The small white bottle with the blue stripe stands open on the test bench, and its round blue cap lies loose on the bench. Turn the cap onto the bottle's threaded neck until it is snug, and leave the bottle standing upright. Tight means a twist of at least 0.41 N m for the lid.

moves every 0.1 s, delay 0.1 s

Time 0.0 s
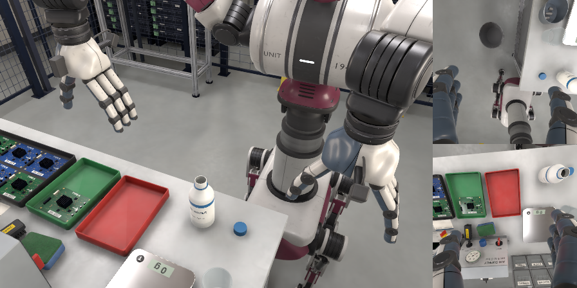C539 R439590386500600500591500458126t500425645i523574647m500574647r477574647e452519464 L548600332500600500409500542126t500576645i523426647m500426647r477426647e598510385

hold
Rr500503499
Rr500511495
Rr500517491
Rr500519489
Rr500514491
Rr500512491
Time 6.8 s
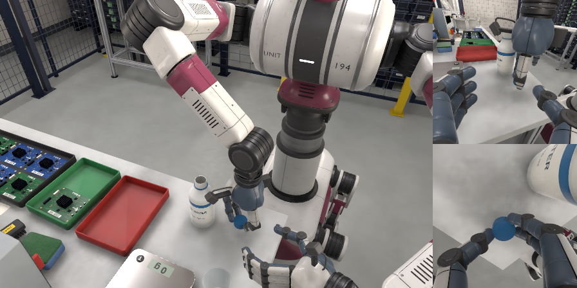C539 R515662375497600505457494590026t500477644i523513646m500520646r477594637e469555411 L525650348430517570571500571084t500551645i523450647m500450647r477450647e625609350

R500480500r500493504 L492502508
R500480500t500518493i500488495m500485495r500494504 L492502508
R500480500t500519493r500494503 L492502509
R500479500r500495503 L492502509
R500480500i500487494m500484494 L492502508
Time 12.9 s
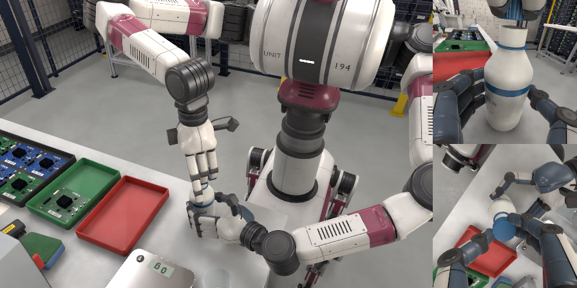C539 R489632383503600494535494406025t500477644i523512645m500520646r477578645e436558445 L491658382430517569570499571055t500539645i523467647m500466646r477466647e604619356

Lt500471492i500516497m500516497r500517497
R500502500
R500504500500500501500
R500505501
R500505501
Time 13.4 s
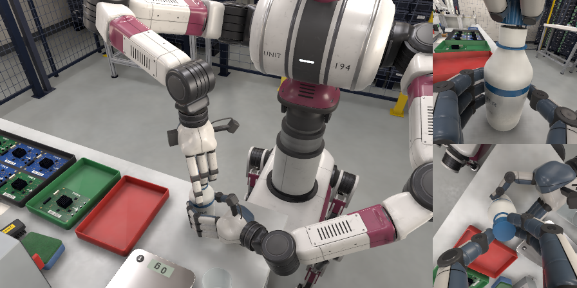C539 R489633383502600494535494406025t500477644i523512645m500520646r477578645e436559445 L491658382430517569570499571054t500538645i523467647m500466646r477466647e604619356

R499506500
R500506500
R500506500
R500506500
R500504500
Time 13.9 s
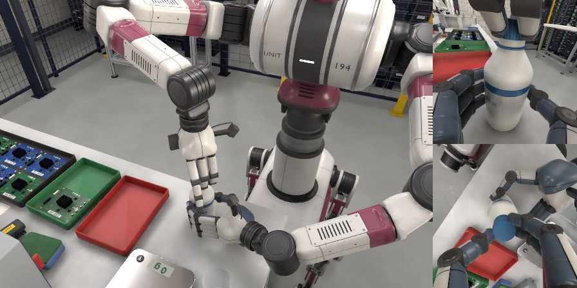C539 R489636383502600494535494406025t500477643i523512645m500520646r477578645e436560444 L491658382430517569570499571054t500538645i523467647m500466646r477466647e604619356

R500503500t500523490i500485494m500479492
hold
hold
R500503501500508500500
R500503501500518500500
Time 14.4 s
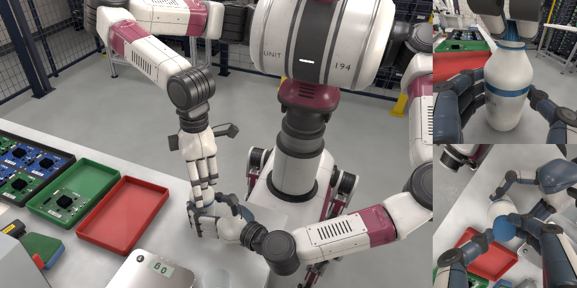C539 R489636383502600494534494406025t500477643i523512645m500520646r477578645e436560444 L491658382430517569570499571054t500538645i523467647m500466646r477466647e604619356

R500503502501534500500
R500503503501549501500
R501503503500557501500
R501503503500558501500e504497494
R502503503500558500500
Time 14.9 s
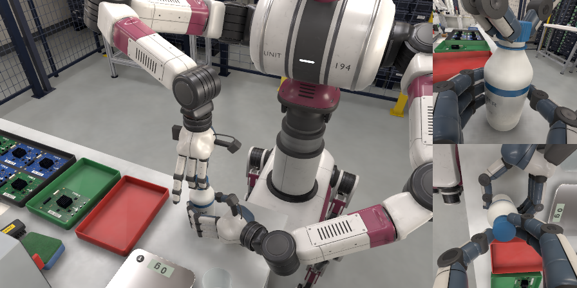C539 R489636385497600494459494409025t500478643i523512645m500520646r477578645e437557443 L491658382430517570571500571054t500538645i523467647m500466646r477466647e604619356

R502503502500558500500
R503503502500558500500
R503503502500558500500
R503503501501559500500
R503503500501559500500
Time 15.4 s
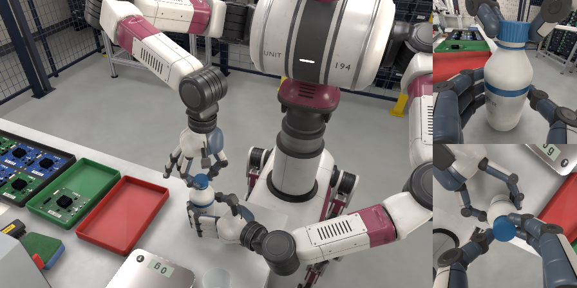C539 R490637385494600499401494490025t500478643i523512645m500520646r477578645e440555440 L491658382430517570571500571054t500538645i523467647m500466646r477466647e604619356

R503503499501558500500e506498492
R503503499500558501500
R503503499500558500500
R502503498500558500500
R501503498500558500500
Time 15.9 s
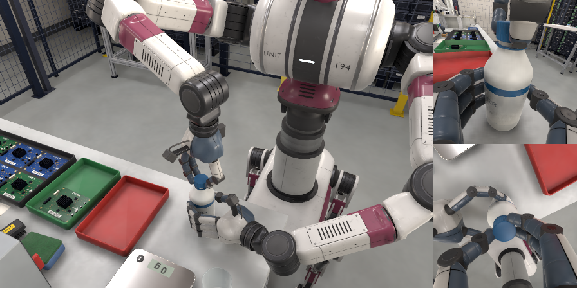C539 R492637385496600505442494581025t500478643i523512645m500520646r477578645e443552437 L491658382430517570571500571054t500538645i523467647m500467646r477466647e604619356

R501503497500558500500e501499499
R501503497500558500500
R500503498500558500500
R499503498500553500500
R499503498500546499500
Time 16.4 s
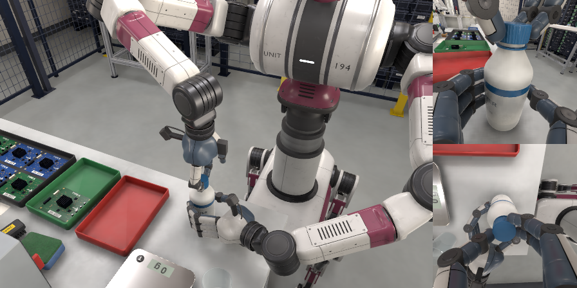C539 R492637383502600506540494591025t500478643i523512645m500520646r477578645e444549437 L491658382430517570571500571054t500538645i523467647m500467646r477466647e605619356

R499503499500539499500
R499503499500534500500
R499503499500528500500
R499503499500524500500
R499503499500520500500i500487494m500478491
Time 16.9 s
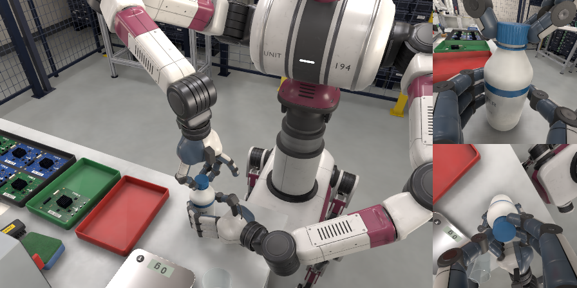C539 R491637383505600504586494551025t500478643i523511645m500520646r477578645e444546438 L491658382431517570571500571054t500538644i523467647m500466647r477466647e604619356

R500503499500517500500
R500503500500512500500
R500503500500507500500
R500503500500505500500
R500503500500505500500
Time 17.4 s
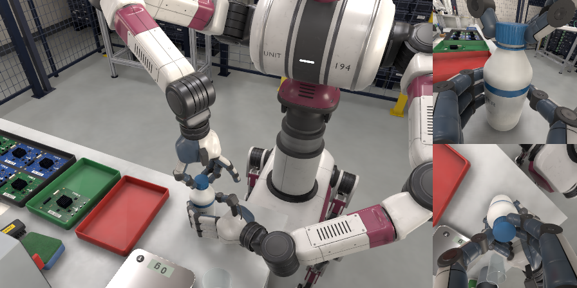C539 R491637383506600503594494533025t500478643i523511645m500520646r477578645e445545439 L492658382431517571572499570054t500537644i523467647m500466647r477465647e604619356

R500503500500506500500
R500503500500506500500
hold
R500503500500504500500
R500503500500504500500
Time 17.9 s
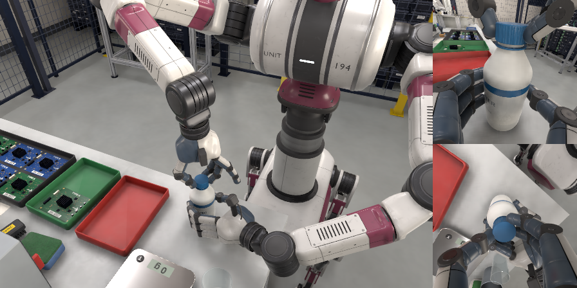C539 R491637383506600502596494529025t500478643i523511645m500520646r477578645e445544439 L492658382431517571572500570054t500537644i523466647m500466647r477465647e604619356

R500503500500505500500
hold
R500503500500504500500
hold
hold
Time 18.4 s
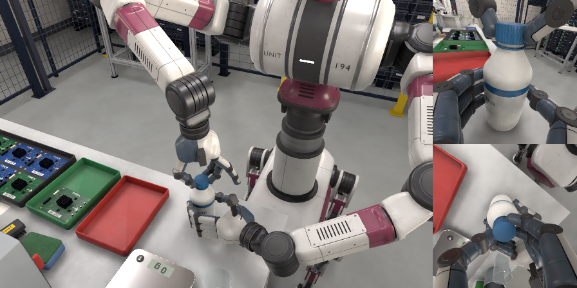C539 R491637383506600502597494525025t500478643i523512645m500520646r477578645e445544439 L492658382432517571572500570054t500537644i523466647m500466647r477465647e604619356

R500500500500500500500
Ri500487495
hold
hold
R500500500500500500500
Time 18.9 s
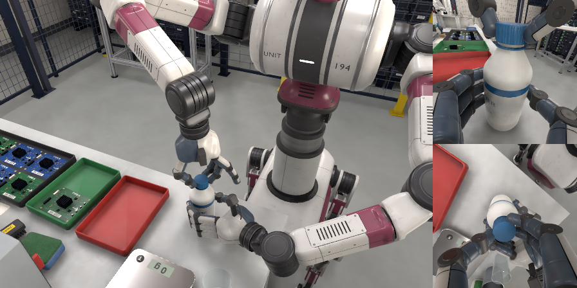C539 R491637383506600502596494527025t500478643i523512645m500520646r477578645e445544439 L491658382431517571572500570054t500537644i523466647m500466647r477465647e604619356

hold
hold
hold
Rt500522491i500488495m500479491 Lt500473494i500516496r500517496
R500502500t500511497i500494498m500490497 Lt500487498i500508499m500508499r500508499
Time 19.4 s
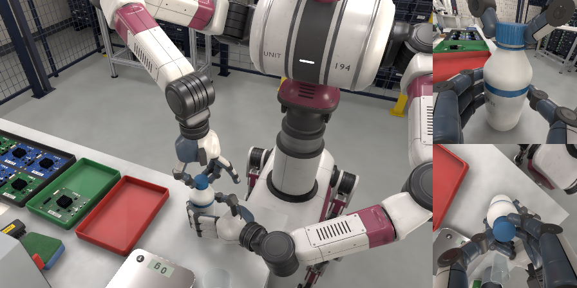C539 R491637383506600502596494529025t500478643i523512645m500520646r477578645e445544439 L491658382431517571572500570054t500537644i523466647m500466647r477465647e604619356

R500503500500501500500t500499500i500500501m500500501 Lt500501500i500499500m500499500r500499500
Rt500498500i500502500m500501500 Lt500502500i500498500m500498500r500498500
R500502500t500497500i500503500m500503500 Lt500503500i500497500m500497500r500497500
R500498500500504500500t500497500i500504500m500504500 Lt500503500i500496500m500497500r500497500
R500491500500505500500t500491501i500516501m500509500r500508496 Lt500508501i500490500m500491500r500491500
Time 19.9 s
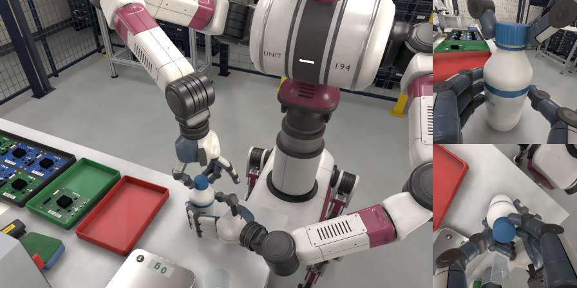C539 R491637383506600502596494528031t500474644i523513645m500523646r477578645e445544439 L491658382431517570571499571060t500540644i523464647m500463647r477463647e604619356

R500479499t500486501i500524501m500510500r500515491 L504499496t500515500i500486499m500487499r500487499
R500469499499500500500t500489501i500518501r500516490 L509498491t500511500i500489499r500489499
R500465500500499500500t500495500i500509500r500516490 L518495482t500506500r500494499
R500466501500498500500t500500501m500502500r500512492 L525493475t500501500m500497500
R500469500500498500500t500501500r500508494 L529490471i500499500
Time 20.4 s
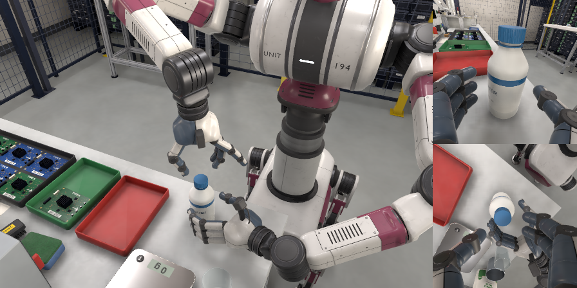C539 R491624383506600502597494525052t500463645i523534647m500533646r477596634e445539443 L496657377430517569570499571084t500552645i523451646m500451646r477450647e608617354

R500473500500498500500r500504497 L528489472
R500480500 L525487475
R500488500r500502498 L521488479
R500495499 L515491485
L509495491
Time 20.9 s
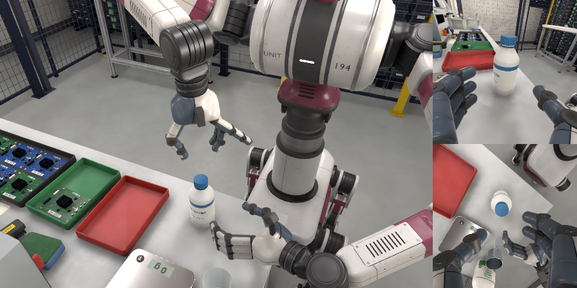C539 R491613383506600501596494528052t500464645i523534646m500533646r477602630e446535447 L510651364430517569570500571085t500552645i523450646m500450646r477450646e619611351

L504498496
hold
hold
hold
hold
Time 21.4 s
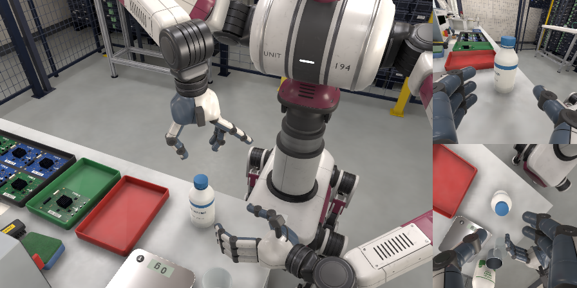C539 R491613382506600502596494528052t500464645i523534646m500533646r477603629e446535447 L511650362430517569570499571085t500552645i523450646m500450646r477450646e620610350

hold
hold
hold
hold
hold
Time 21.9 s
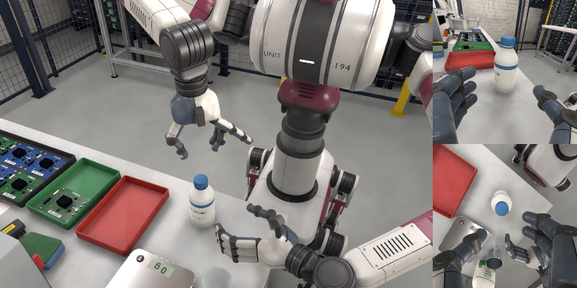C539 R491613382506600502596494528052t500464645i523534646m500533646r477603629e446535447 L511650362430517569570499571085t500552645i523450646m500450646r477450646e620610350

done
